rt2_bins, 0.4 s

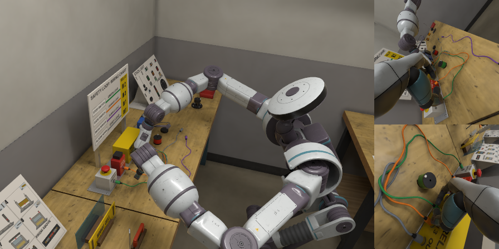R 870 -151 843, 38 -39 -84, 21 92 -34, 1, tips 26 42 134, 29 72 136, 9 56 78. L 806 127 950, 39 -17 -91, 21 97 -9, 15, tips 24 -33 133, 26 -83 135, 9 -54 92. Base. Camera 638 1125 1838, -2 -85 -53, -100 -3 8

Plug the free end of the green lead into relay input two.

0 119 134 145 128 128 126 242 128 124 128 128 131 128 128 128 128 128 128 128 128 128 128 222 128 128 128 128 128 128 128 128 128 128 128 128
